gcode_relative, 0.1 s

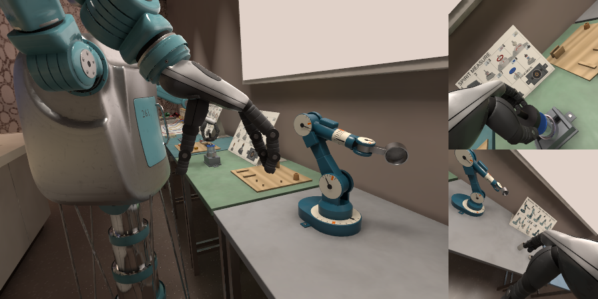R 346 -434 1164, 0 0 -100, 100 0 0, 96, tips 15 -12 123, 21 106 124, 4 106 125. L 238 644 1000, 0 0 -100, -94 -34 0, 44, tips 15 -17 125, 21 -76 125, 4 -75 125. Base. Camera 359 -775 1264, -3 97 -23, 100 2 -7

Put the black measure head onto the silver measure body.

T2 G91 G1 X-0.2 Y0.2 Z-0.7 A0.0 B0.0 C0.0 S29.2
